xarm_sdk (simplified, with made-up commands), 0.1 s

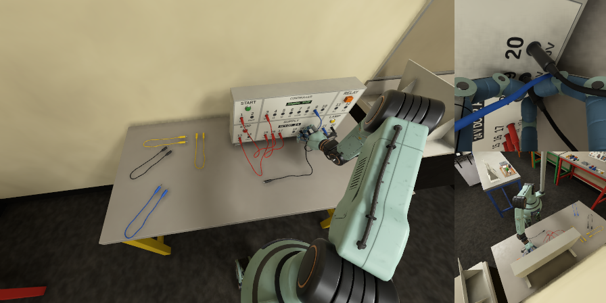R 591 -296 66, 88 14 -44, -47 26 -84, 11, tips 0 -13 131, 13 6 132, -13 6 132. Base. Head -9 54. Camera 41 199 762, 58 -9 -81, -15 -99 0
arm.set_servo_cartesian([590.7, -295.6, 65.7, -117.7, 17.4, -89.7])
arm.set_gripper_position(67)
arm.move_thumb(0.0, -12.6, 131.0)
arm.move_index(12.7, 5.8, 132.5)
arm.move_middle(-12.9, 5.9, 132.2)
base.move(0.0, 0.0, 0.0)
head.move(-8.7, 54.4)

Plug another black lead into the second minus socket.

arm.set_servo_cartesian([580.7, -293.9, 63.0, -117.7, 17.5, -89.7])
arm.set_gripper_position(111)
arm.move_thumb(0.0, -14.1, 132.7)
arm.move_index(14.1, 7.9, 132.1)
arm.move_middle(-14.4, 8.5, 132.2)
base.move(0.1, 0.0, 0.0)
head.move(-8.5, 54.3)
